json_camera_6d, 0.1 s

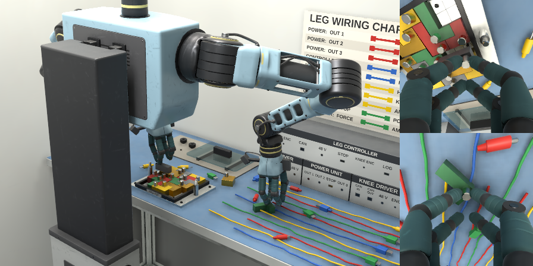R 209 184 1583, 10 95 31, 47 -32 82, 9, tips 18 -12 132, 19 13 132, -19 11 131, -19 -11 131. L -112 75 1748, 12 93 35, -44 -27 86, 5, tips 19 10 130, 19 -11 131, -19 -5 130, -19 5 130. Base. Camera 787, 1 -93 -37
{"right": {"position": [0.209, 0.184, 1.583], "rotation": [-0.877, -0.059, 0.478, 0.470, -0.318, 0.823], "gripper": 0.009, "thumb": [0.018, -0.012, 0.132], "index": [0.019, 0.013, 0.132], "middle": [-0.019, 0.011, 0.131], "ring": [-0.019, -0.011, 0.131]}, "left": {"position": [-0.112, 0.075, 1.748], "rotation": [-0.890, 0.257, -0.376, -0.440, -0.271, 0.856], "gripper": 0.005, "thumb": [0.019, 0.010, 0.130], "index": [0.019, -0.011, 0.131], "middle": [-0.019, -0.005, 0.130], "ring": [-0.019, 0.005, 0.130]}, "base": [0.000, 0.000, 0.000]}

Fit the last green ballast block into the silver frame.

{"right": {"position": [0.209, 0.185, 1.583], "rotation": [-0.876, -0.059, 0.479, 0.471, -0.318, 0.823], "gripper": 0.007, "thumb": [0.019, -0.012, 0.131], "index": [0.019, 0.012, 0.132], "middle": [-0.019, 0.006, 0.131], "ring": [-0.019, -0.006, 0.131]}, "left": {"position": [-0.113, 0.083, 1.750], "rotation": [-0.889, 0.259, -0.379, -0.443, -0.267, 0.856], "gripper": 0.000, "thumb": [0.019, -0.011, 0.120], "index": [0.019, 0.023, 0.108], "middle": [-0.019, 0.023, 0.109], "ring": [-0.019, -0.024, 0.109]}, "base": [0.000, 0.000, 0.000]}
